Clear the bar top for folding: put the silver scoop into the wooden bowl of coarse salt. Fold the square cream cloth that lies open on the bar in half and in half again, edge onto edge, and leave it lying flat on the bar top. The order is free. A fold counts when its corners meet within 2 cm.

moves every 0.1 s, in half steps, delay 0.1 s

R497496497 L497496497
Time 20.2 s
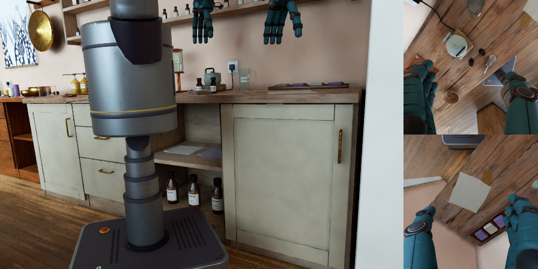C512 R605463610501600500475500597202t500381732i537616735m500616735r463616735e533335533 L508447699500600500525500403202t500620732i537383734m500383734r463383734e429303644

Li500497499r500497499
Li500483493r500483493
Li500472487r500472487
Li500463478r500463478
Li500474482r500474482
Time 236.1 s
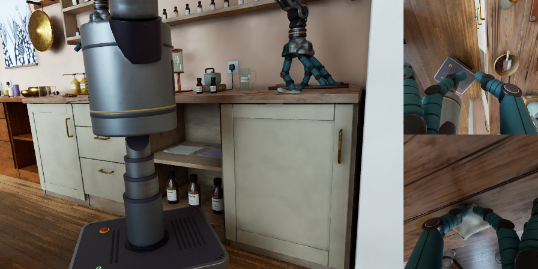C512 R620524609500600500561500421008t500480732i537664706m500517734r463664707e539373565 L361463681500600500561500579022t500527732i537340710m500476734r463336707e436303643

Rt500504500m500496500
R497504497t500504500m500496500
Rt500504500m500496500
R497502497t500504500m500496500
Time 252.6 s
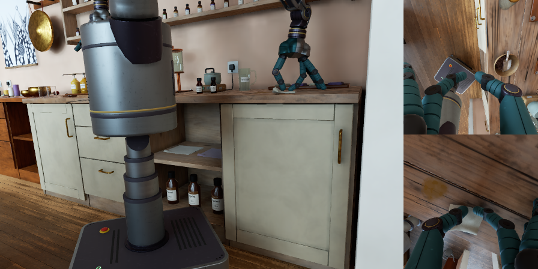C512 R610524612485599504598516488012t500478732i537665706m500518734r463664706e547376555 L361463681500600500561500579022t500527732i537340710m500476734r463336707e436303643

Rm500502501
hold
Rm500503502
hold
Rm500504502
hold
R495500497500502502500t500497500m500507502
R493500497
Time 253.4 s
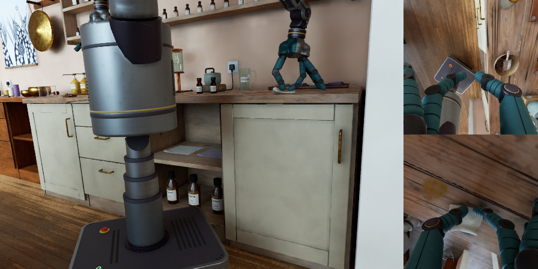C512 R610524612485599504598516487012t500478732i537665706m500518734r463664706e547376555 L361463681500600500561500579022t500527732i537340710m500476734r463336707e436303643

R493502497t500496500m500509502
R491502498m500509502
R491500498t500496500m500511502
R493500497m500511503
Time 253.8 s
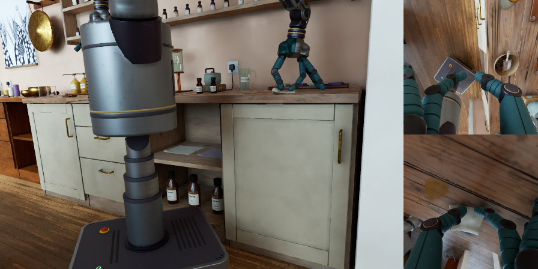C512 R609524612484599504598516487020t500474732i537665706m500523734r463664706e547376555 L361463681500600500561500579022t500527732i537340710m500476734r463336707e436303643

R493502497t500496500m500512502
R493500497m500512502
R493500497t500496500m500513502
R495500497m500512503
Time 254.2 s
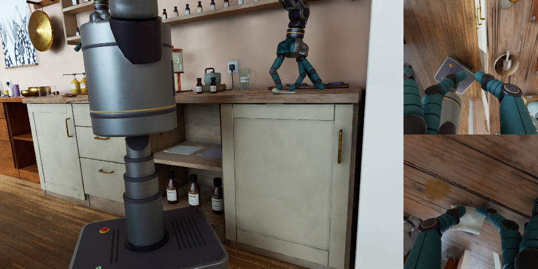C512 R607523613484599504598516487031t500470732i537665706m500530734r463664706e546374555 L361463681500600500561500579022t500527732i537340710m500476734r463336707e436303643

R495502497t500496500m500513503
R495502497
R495502497
R497502497
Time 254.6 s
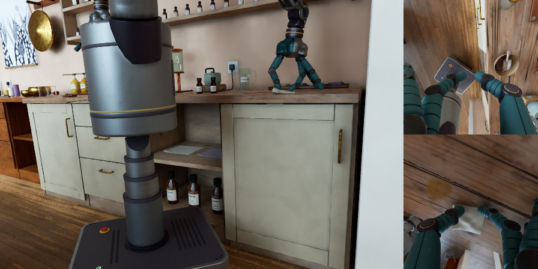C512 R607523613485599504598516487038t500466732i537665706m500533734r463664706e546374555 L361463681500600500561500579022t500527732i537340710m500476734r463336707e436303643

Rt500499500
R499502496
Rm500508503
Rm500507503
hold
R497502497t500498500m500509502
R495502497
R495502497t500496500m500511502
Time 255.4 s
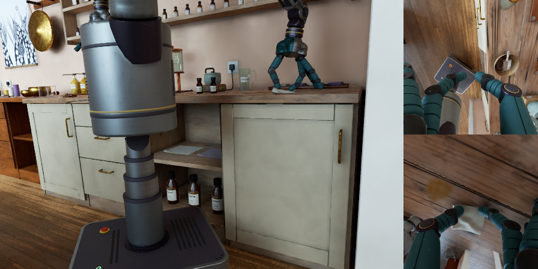C512 R607523613484599504598516487040t500465732i537665706m500534735r463664706e546373555 L361463681500600500561500579022t500527732i537340710m500476734r463336707e436303643

R493502495
Rt500497500
Rm500509501
R497502497m500508501
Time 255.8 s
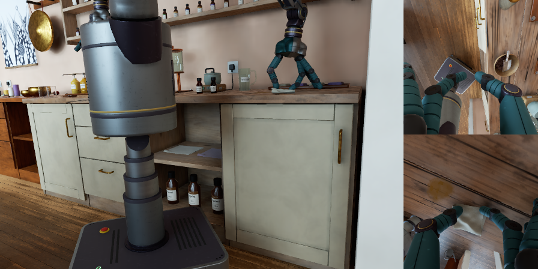C512 R606523613485599504598516487049t500461732i537665706m500539735r463664706e545372555 L361463681500600500561500579022t500527732i537340710m500476734r463336707e436303643

Rm500507501
hold
Rt500502500m500503501
Rt500506499i500495504m500494499r500496504
R499500496t500509498i500490508m500487497r500491508
R497496497t500510497i500490508m500485496r500490508
R497488497t500506498i500490508m500492498r500490508
